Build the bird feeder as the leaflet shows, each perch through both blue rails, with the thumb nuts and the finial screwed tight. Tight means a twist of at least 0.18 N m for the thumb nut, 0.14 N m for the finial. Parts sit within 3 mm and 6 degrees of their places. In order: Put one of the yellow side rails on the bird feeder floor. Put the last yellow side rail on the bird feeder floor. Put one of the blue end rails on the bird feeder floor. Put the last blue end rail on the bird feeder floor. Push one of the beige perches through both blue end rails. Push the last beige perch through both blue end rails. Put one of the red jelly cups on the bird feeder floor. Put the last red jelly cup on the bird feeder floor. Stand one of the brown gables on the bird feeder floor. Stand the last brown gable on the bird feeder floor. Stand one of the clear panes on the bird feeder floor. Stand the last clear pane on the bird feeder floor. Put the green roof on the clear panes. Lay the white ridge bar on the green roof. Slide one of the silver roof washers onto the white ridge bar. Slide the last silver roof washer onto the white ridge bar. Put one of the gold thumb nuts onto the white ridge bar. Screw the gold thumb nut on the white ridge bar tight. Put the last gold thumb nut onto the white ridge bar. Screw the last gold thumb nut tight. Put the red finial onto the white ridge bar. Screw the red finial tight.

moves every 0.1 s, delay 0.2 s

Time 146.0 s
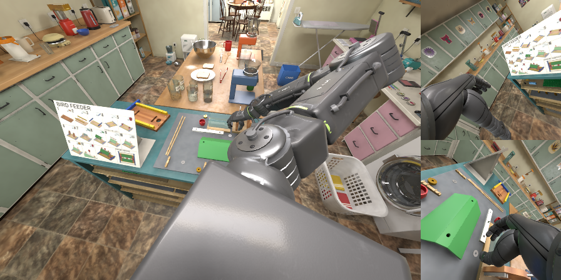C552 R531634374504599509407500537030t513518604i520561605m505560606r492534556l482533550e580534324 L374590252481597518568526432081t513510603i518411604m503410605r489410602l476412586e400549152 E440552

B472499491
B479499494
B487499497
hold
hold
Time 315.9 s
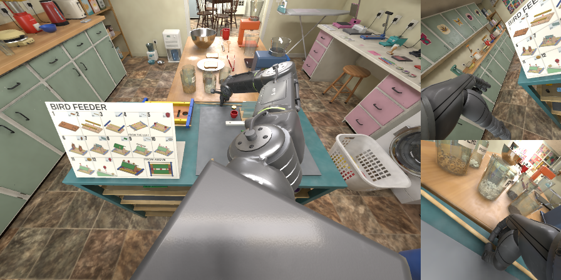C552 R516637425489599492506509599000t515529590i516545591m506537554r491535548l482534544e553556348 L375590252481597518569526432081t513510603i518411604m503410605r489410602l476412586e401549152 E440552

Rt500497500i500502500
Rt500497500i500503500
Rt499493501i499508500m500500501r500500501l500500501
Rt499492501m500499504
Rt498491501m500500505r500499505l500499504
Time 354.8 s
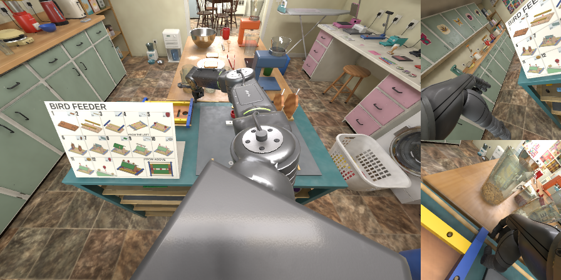C552 R478631425499599483504517598009t514524591i515555592m506536562r492534555l482533550e525563353 L375590251481597518569526432081t513510603i518411604m503410605r489410602l476412586e401548151 E440552

R502490499
R503489499
R503488498
R503488498
R499485497497499500500
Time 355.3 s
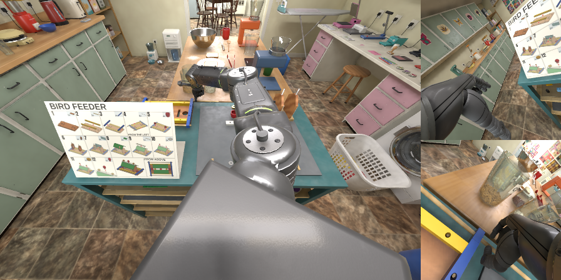C552 R479628425499599483504517598009t514524591i515555592m506536562r492534555l482533550e527561353 L375590251481597518569526432081t513510603i518411604m503410605r489410602l476412586e401548151 E440552

R494479494493499500500
R490474492489499500500
R488471491486499501500
R491476492488499501500
R495485495
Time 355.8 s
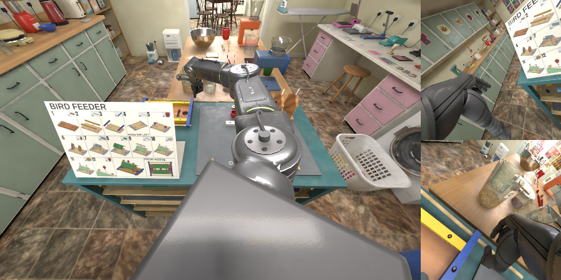C552 R478621423499597477503523597009t514524591i515555592m506536562r492534555l482533550e526559353 L375590251481597518569526432081t513510603i518411604m503410605r489410602l476412586e401548151 E440552

R499493497
hold
hold
hold
R500497498e495496501 L500497499
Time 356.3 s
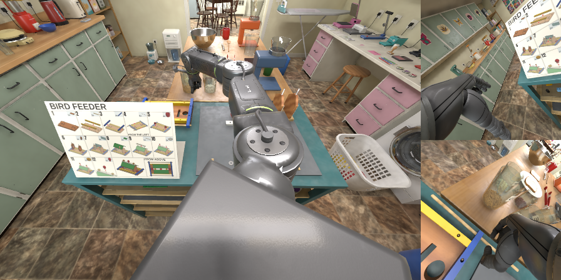C552 R475614421499594466502534594009t514524591i515555592m506536562r492534555l482533550e522557353 L375590251481597518569526432081t513510603i518411604m503410605r489410602l476412586e401548151 E440552

R500490498e496489501 L500491499
R501481498e496481500 L501482499e500486501
R501474498500500500500e497475500 L501475498e500481500
R501471499e496472500 L501471498e500475501
R501474499e496475500 L500474498e500475501
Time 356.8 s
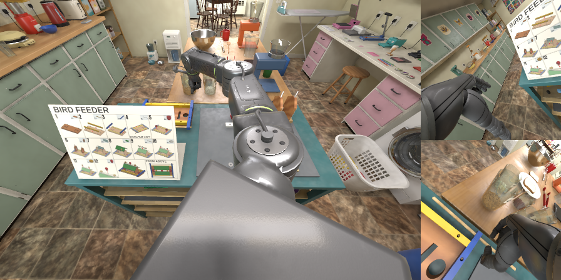C552 R475615421499594466502534594009t514524591i515555592m506536562r492534555l482533550e521558353 L375590251481597518569526432081t513510603i518411604m503410605r489410602l476412586e401550151 E440552

R501481498 L500481499
hold
hold
R500498499
hold
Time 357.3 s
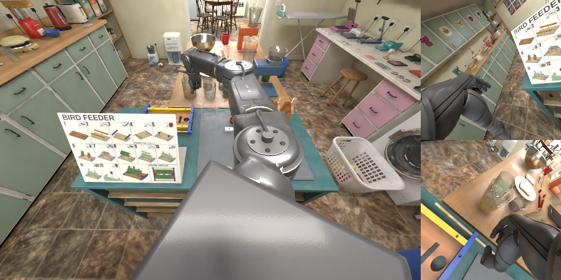C552 R475615421499594466502534594009t514524591i515555592m506536562r492534555l482533550e521557354 L375590251482597518569526432081t513510603i518411604m503410605r489410602l476412586e401549151 E440552

hold
hold
R502498498
R503499498 B501500501
R506499498 B502500502
R508499498500501500500 B503500503
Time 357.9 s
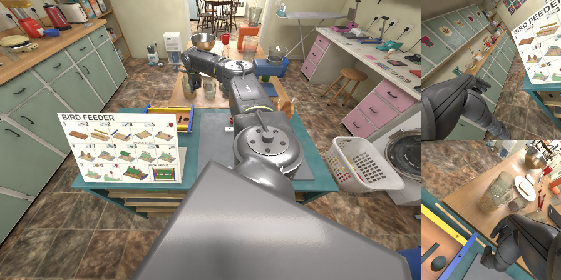C552 R475614421499594466502534594009t514524591i515555592m506536562r492534555l482533550e522557353 L375590251481597518569526432081t513510603i518411604m503410605r489410602l476412586e401549151 E440552

R511499498 B504501504
R515498498500502500500 B505501505
R518498497 B506501506
R521498496500502500500 B507501508
R524499496500502500500 B509501509
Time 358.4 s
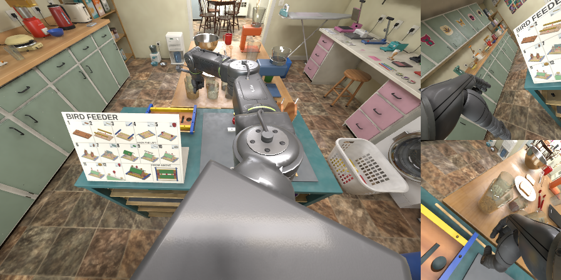C552 R480614421498594466504534594009t514524591i515555592m506536562r492534555l482533550e526557353 L375590251481597518569526432081t513510603i518411604m503410605r489410602l476412586e402549151 E440552

R527499496500502500500 B510501509
R529499496500503500500 B510501510
R532499496 B511501511
R535498494500503500500 B512501512
R537499494499503500500 B512501513
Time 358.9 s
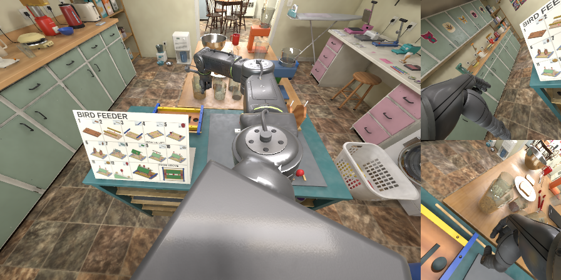C552 R491614420497594467507534594009t514524591i515555592m506536562r492534555l482533550e537556352 L375590251482597518569526432081t513510603i518411604m503410605r489410602l476412586e402549151 E440552

R538499493499504500500 B513502514
R540499493500504500500 B514502515
R542498492500504500500 L500500498 B515502515
R543498491500503500500 B515502516
R546498490500504500500 B516502516
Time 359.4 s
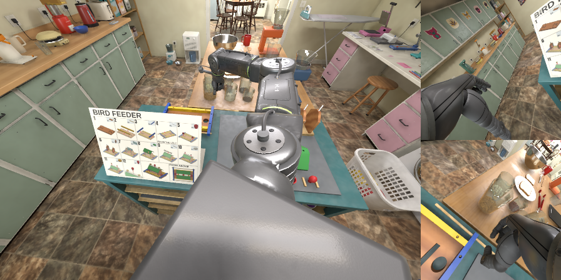C552 R507614418495594467512534593009t514524591i515555592m506536562r492534555l482533550e550553349 L375590251481597518569526432081t513510603i518411604m503410605r489410602l476412586e401549152 E440552

R547498489500504500500 B516502516
R548499489499504500500 B517502517
R548499488499504500500e526491484 B517502518
R548499487500504500500 B517502517
R548499486500505500500e526494481 B517502517
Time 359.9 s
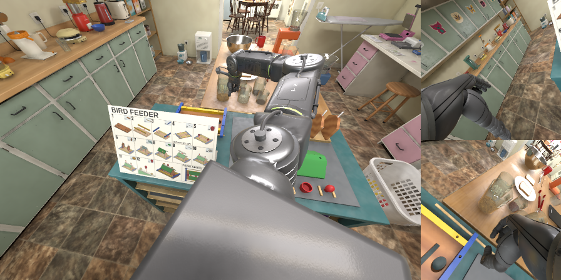C552 R528614414493594467517534592009t514524591i515555592m506536562r492534555l482533550e564549342 L375590251481597518569526432081t513510603i518411604m503410605r489410602l476412586e401549152 E440552

R549499485500505500500 B517502518
R549499485499505500500 B517502518
R548499484500504499500 B517502517
R547498484500504499500 B517502517
R546498483500504500500 B517502517
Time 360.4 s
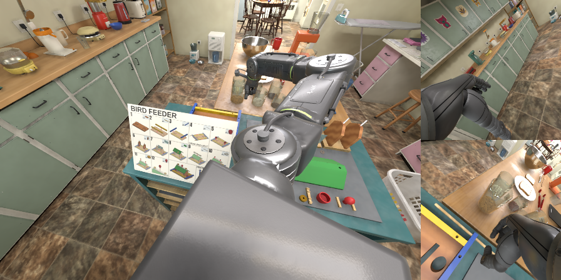C552 R549615408491594467524534591009t514524591i515555592m506536562r492534555l482533550e575545333 L375590251481597518569526432081t513510603i518411604m503410605r489410602l476412586e401550152 E440552

R546499483500504500500 B517502517
R545499482500504500500e517498480 B516502517
R543499483500504500500 B516502516
R542499482500504500500 B515502515
R540499483500504500500 B514502515
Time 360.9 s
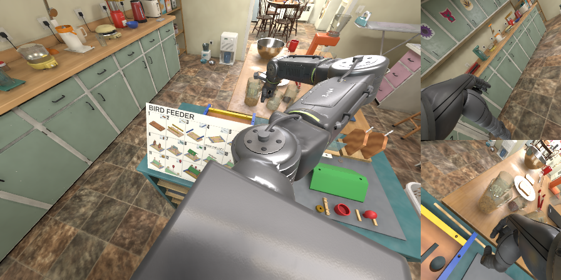C552 R569615402489594468529534589009t514524591i515555592m506536562r492534555l482533550e584543324 L375590252482597518569526432081t513510603i518411604m503410605r489410602l476412586e401550152 E440552

R538499483500504500500 B514501515
R537499483500504500500 B514501514
R534499484 B513501513
R532499484500503499500 B512502512
R530498485500503499500 B511502511
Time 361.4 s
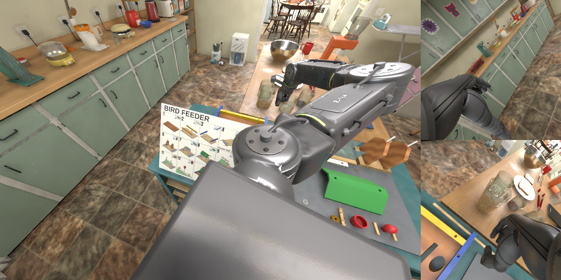C552 R586615395487594469535534587009t514524591i515555592m506536562r492534555l482533550e589543316 L374591252481597518569526432081t513510603i518411604m503410605r489410602l476412586e401550152 E440552

R528499485500503500500 B510501510
R525499486500502500500 B509501509
R523500488500502500500 B508501509
R520499490500502500500 B507501508
R516499490 B506500506
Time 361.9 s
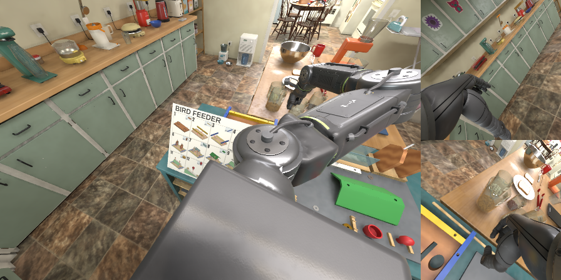C552 R599615389486594469538534586009t514524591i515555592m506536562r492534555l482533550e592543311 L374591252481597518569526432081t513510603i518411604m503410605r489410602l476412586e401550152 E440552

R514499491500501500500 B505500505
R512499493500501500500 B504501504
R509499495 B503501503
R505499496
R503499497
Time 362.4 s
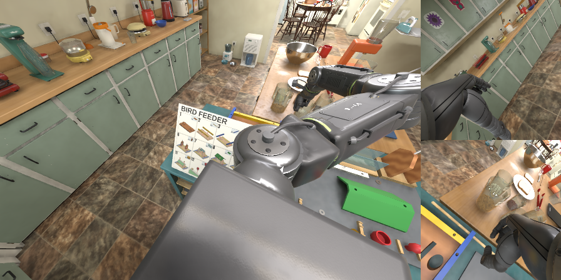C552 R605615386485594469540534585009t514524591i515555592m506536562r492534555l482533550e592544308 L374591252481597518569526432081t513510603i518411604m503410605r489410602l476412586e401550152 E440552

hold
hold
hold
hold
hold
Re497489505
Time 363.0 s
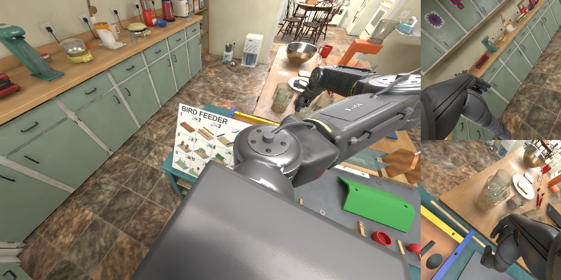C552 R606615385485594469540534585009t514524591i515555592m506536562r492534555l482533550e592544308 L374591252481597518569526432081t513510603i518411604m503410605r489410602l476412586e401550152 E440552

Re493478509
Re489471514
Re487472515
Re486474516
Re486479515
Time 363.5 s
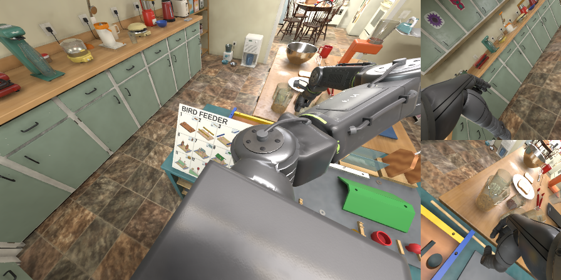C552 R606615385485594469540534585009t514524591i515555592m506536562r492534555l482533550e590538310 L374591252481597518569526432081t513510603i518411604m503410605r489410602l476412586e401550152 E440552

hold
hold
hold
hold
R497504500
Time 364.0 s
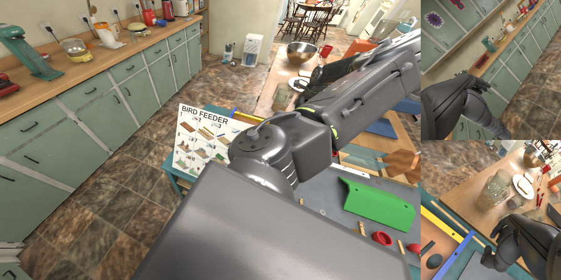C552 R606615385485594469540534585009t514524591i515555592m506536562r492534555l482533550e586530315 L374590252481597518569526432081t513510603i518411604m503410605r489410602l476412586e401550152 E440552

R493510503499500501500
R486518508498499501500
R482524513497499501500
R479527514496499501500
R479528513496499501500
R479527512496500502500
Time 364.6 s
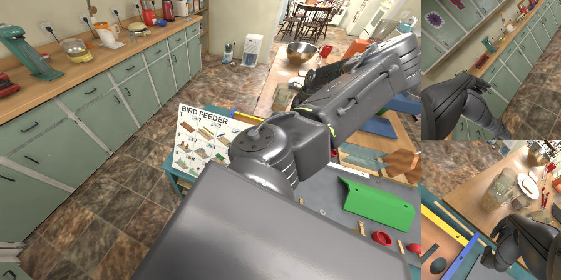C552 R602620388484593467539536585009t514524591i515555592m506536562r492534555l482533550e584534320 L374590252481597518569526432081t513510603i518411604m503410605r489410602l476412586e401550152 E440552

R479525512497500502500
R483520510498500501500
R488515507498499500500
R492513505
R494512504499500500500
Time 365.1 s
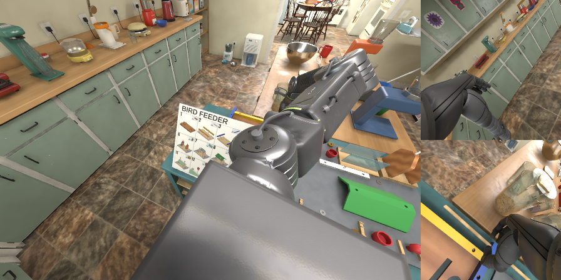C552 R593632393482591462538542582009t514524591i515555592m506536562r492534555l482533550e578543329 L374590252481597518569526432081t513510603i518411604m503410605r489410602l476412586e401550151 E440552

R494512503499500500500
R494511503499500501500
R495508503
R496506503499500500500
hold
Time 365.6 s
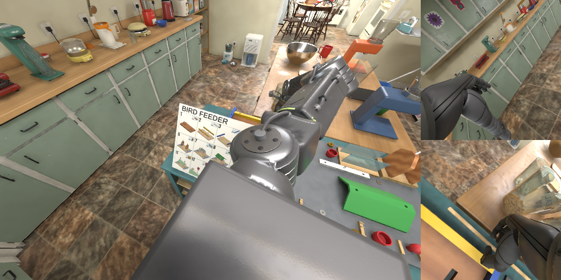C552 R590638396482590459537545581009t514524591i515555592m506536562r492534555l482533550e575548333 L374590252481597518569526432081t513510603i518411604m503410605r489410602l476412586e401550151 E440552

hold
hold
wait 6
R501500498
R502502497
R502503496
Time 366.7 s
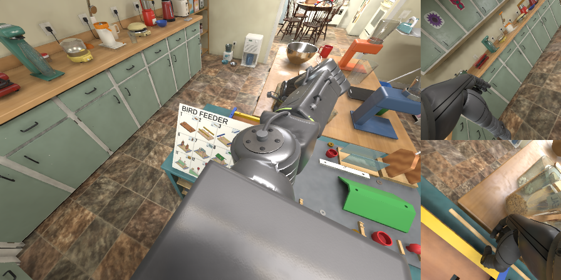C552 R589640397482589458537545581009t514524591i515555592m506536562r492534555l482533550e573550335 L374590252481597518569526432081t513510603i518411604m503410605r489410602l476412586e401550151 E440552

R502504496
R502504497
R502505498501501501500
R502505498
R502505497
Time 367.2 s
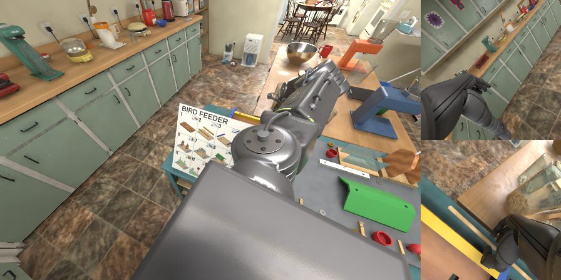C552 R589642396482589458537545581009t514524591i515555592m506536562r492534555l482533550e573551335 L374590252481597518569526432081t513510603i518411604m503410605r489410602l476412586e401550151 E440552

R502504497
hold
hold
hold
hold
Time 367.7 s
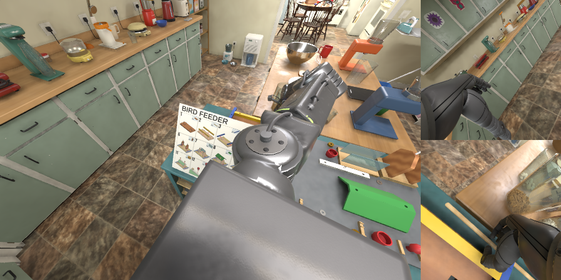C552 R590644395481589459537545581009t514524590i515555592m506536562r492534555l482533550e573552335 L374590252481597518569526432081t513510603i518411604m503410605r489410602l476412586e401550151 E440552

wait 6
Rt500505500i500495500
hold
Ri500494500
Ri501494500
Ri501494500
Rt500501500i501494499
Rt500499500i500499499
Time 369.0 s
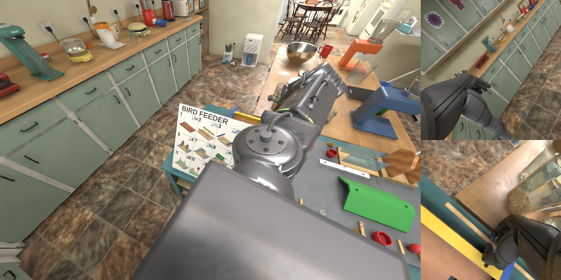C552 R590644395481589459537545581001t514529591i515548592m506536562r492534555l482533550e573552335 L374590252481597518569526432081t513510603i518411604m503410605r489410602l476412586e401550151 E440552

Rt501502498i501498498m500500499r500500499l500500499
Rt501504497i501497497m500500497r500500497l500500498
Rt501505498i501496498
Rm500500497l500500498
Rm500500497r500500498l500500498
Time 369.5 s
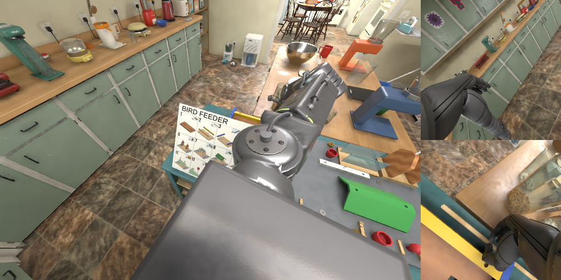C552 R590644395481589459537545581000t515529590i516545591m506536561r492534554l482533549e573552335 L374590252481597518569526432081t513510603i518411604m503410605r489410602l476412586e401550151 E440552

Ri500496498r500500498
Rm500500497r500500498l500500498
Rt500504498r500500498
hold
Rm500501498r499501498l500501498
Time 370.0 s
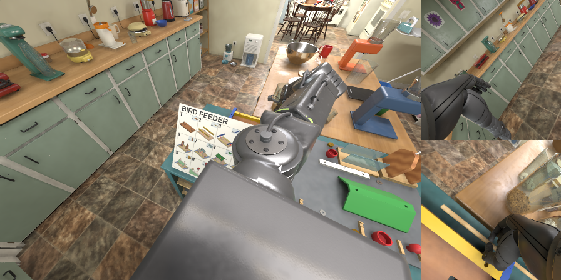C552 R590644395481589459537545581000t515529590i516545592m506536557r492534551l482533546e573552335 L374590252481597518569526432081t513510603i518411604m503410605r489410602l476412586e401550151 E440552

hold
hold
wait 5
R499499500
R496499501
R493499502
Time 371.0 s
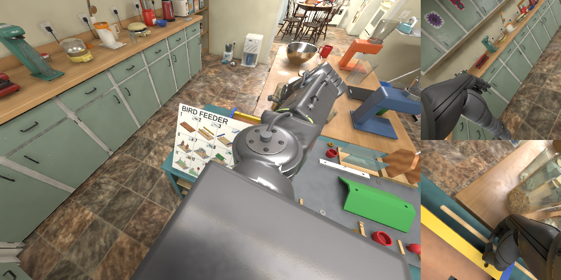C552 R590644395481589459537545581000t515529590i516545592m506537554r491535549l482534544e573552335 L374590252481597518569526432081t513510603i518411604m503410605r489410602l476412586e401550151 E440552

R492499503
R491499504500499500500
R490499505
R489499505
R489499505
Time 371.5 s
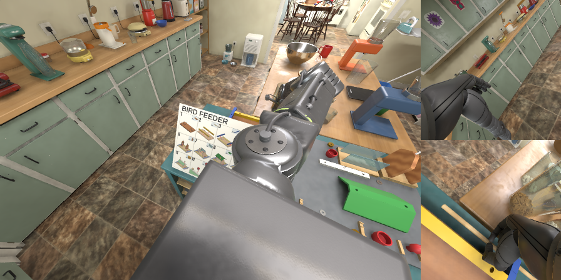C552 R587644397481589459537545581000t515529590i516545592m506537554r491535549l482534544e571552336 L374590252481597518569526432081t513510603i518411604m503410605r489410602l476412586e401550151 E440552

R488499504
R488499504500500500500
R487499504
R488499504
R487499505
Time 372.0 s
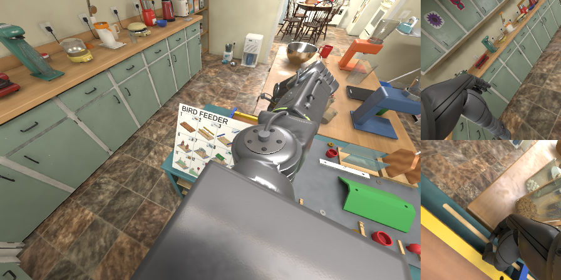C552 R582644400481589459537545581000t515529590i516545592m506537554r491535549l482534544e569552338 L374590252481597518569526432081t513510603i518411604m503410605r489410602l476412586e401550151 E440552

R488499505
R487499505
R486499505
R486499504
R486499504
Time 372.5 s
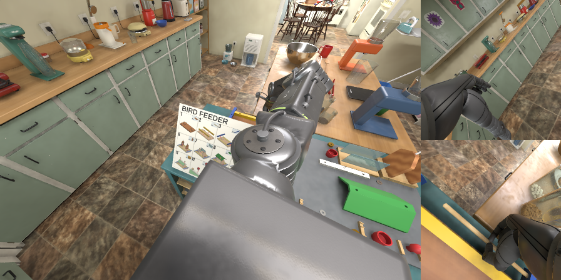C552 R576644402481589459537545581000t515529590i516545592m506537554r491535549l482534544e567553339 L375590252481597518569526432081t513510603i518411604m503410605r489410602l476412586e401550151 E440552

R486499505
R487499505
R487498506
R487498505
R490499504
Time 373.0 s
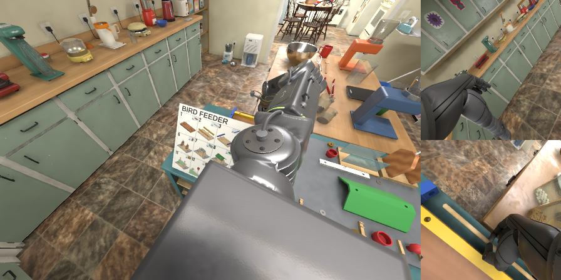C552 R570644405481589459537545581000t515529590i516545592m506537554r491535549l482534544e565553341 L375590251481597518569526432081t513510603i518411604m503410605r489410602l476412586e401550151 E440552

R493499503
hold
hold
hold
hold
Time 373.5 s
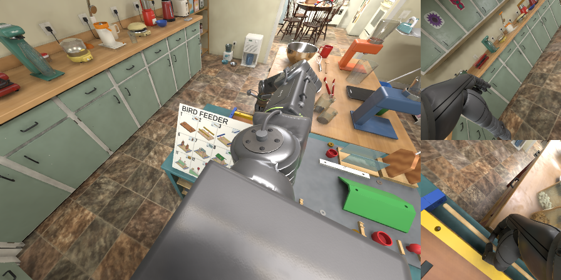C552 R566644407481589459537545581000t515529590i516545592m506537554r491535549l482534544e562554343 L375590251481597518569526432081t513510603i518411604m503410605r489410602l476412586e401550151 E440552

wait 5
R498499498
R497499499
R496498499
R497498500
hold
R499499499
hold
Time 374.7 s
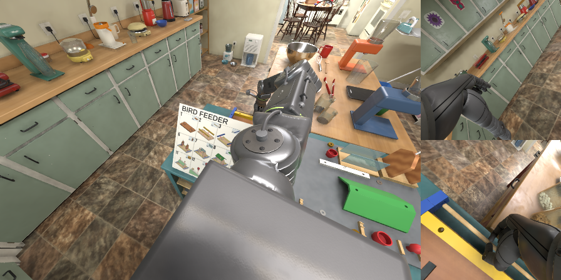C552 R565644407481589459537545581000t515529590i516545592m506537554r491535549l482534544e562554343 L375590251481597518569526432081t513510603i518411604m503410605r489410602l476412586e401550151 E440552

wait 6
R500499499
R499500499
R498500499
R498499500
R498499500
R498499500
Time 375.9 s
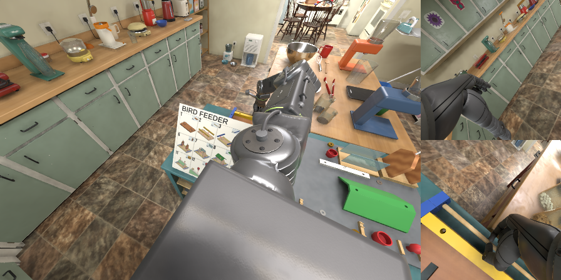C552 R564644407481589459537545581000t515529590i516545592m506537554r491535549l482534544e562554343 L375590251481597518569526432081t513510603i518411604m503410605r489410602l476412586e401550151 E440552

R498499500
R498498500
R497498500
hold
R498498499
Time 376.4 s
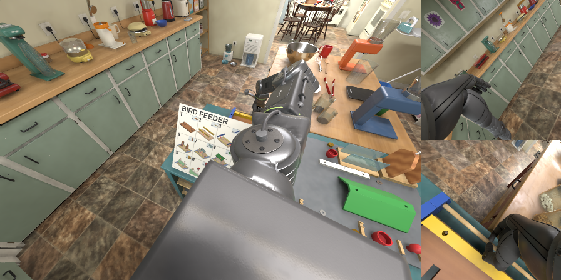C552 R563644408481589459537545581000t515529590i516545592m506537554r491535549l482534544e561554343 L375590251481597518569526432081t513510603i518411604m503410605r489410602l476412586e401550151 E440552

hold
hold
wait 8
R499499499
R499499500
R498500501
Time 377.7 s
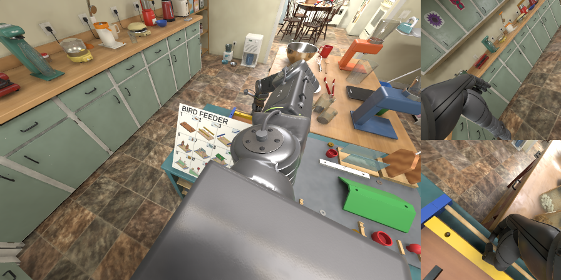C552 R562644408481589459537545581000t515529590i516545592m506537554r491535549l482534544e561554343 L375590251481597518569526432081t513510603i518411604m503410605r489410602l476412586e401550151 E440552

R497500501
R496500501
R496499501
R496499501
R496499501
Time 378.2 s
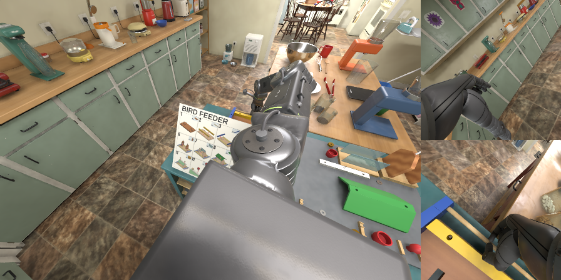C552 R561644409481589459537545581000t515529590i516545592m506537554r491535549l482534544e560555344 L375590251481597518569526432081t513510603i518411604m503410605r489410602l476412586e401550151 E440552

R496499501
R497499501
R496499501
R496499500
R496499500
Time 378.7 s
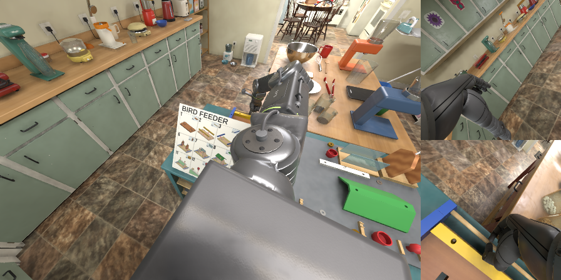C552 R559644410481589459537545581000t515529590i516545592m506537554r491535549l482534544e559555345 L375590251481597518569526432081t513510603i518411604m503410605r489410602l476412586e401550151 E440552

R497499499
hold
hold
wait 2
R500499499
hold
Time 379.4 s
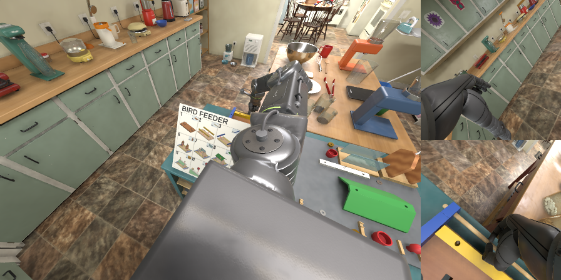C552 R558644410481589459537545581000t515529590i516545592m506537554r491535549l482534544e558555345 L375590251481597518569526432081t513510603i518411604m503410605r489410602l476412586e401550151 E440552

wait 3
Rt500503499i500498500
Rt500501500i500499500
Rt500499500i500501500
Rt500498500i500502500
Rt500497500i500503500
Rt500497500i499503500
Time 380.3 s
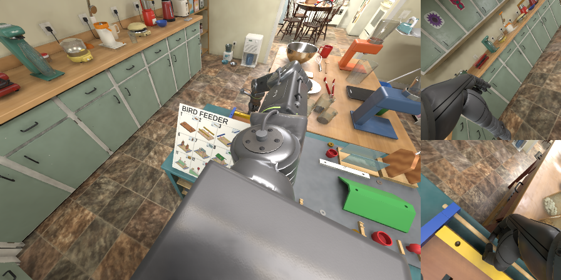C552 R558644411481589459537545581000t514529590i516545592m506537554r491535549l482534544e558555345 L375590251481597518569526432081t513510603i518411604m503410605r489410602l476412586e401550151 E440552

Rt500493500i499508499m500499503r500500502l500500501
Rt500496500m500500505r500498503l500500503
Rt500499500m500499506r500499505l500499502
Rm500500505l500500501
Rt500501500r500501503l501499503
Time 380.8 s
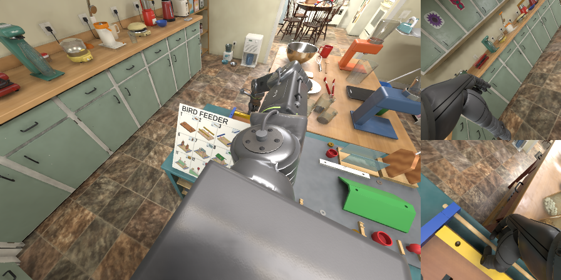C552 R558644410481589459537545581010t514523590i515553591m506537557r491534550l482534545e558555345 L375590251481597518569526432081t513510603i518411604m503410605r489410602l476412586e401550151 E440552

Rr500500502
Rm500500501
Rr500500501l500500502
hold
hold
hold
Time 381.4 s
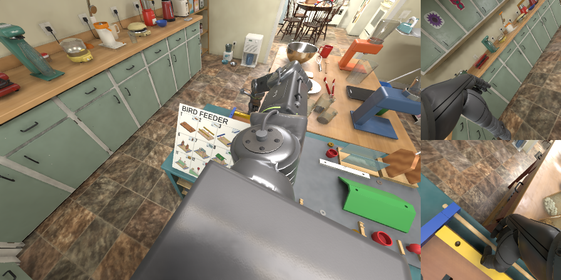C552 R558644410481589459537545581009t514524590i515555591m506536562r491534555l482533550e558555345 L375590251481597518569526432081t513510603i518411604m503410605r489410602l476412586e401550151 E440552

hold
R501498499
R501495498
R501492498
R500490498
R500487499
R500481499
R500476499
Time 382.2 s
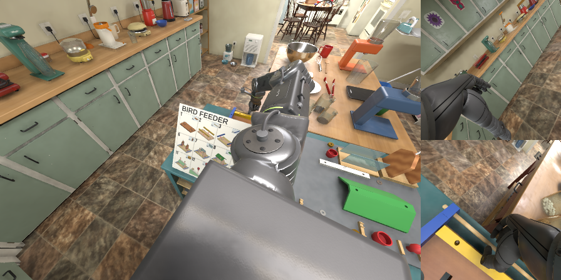C552 R558642410481589459537545581009t514524590i515555591m506536562r491534555l482533550e560554344 L375590251481597518569526432081t513510603i518411604m503410605r489410602l476412586e401550151 E440552

R501473498
R501477498
hold
hold
hold
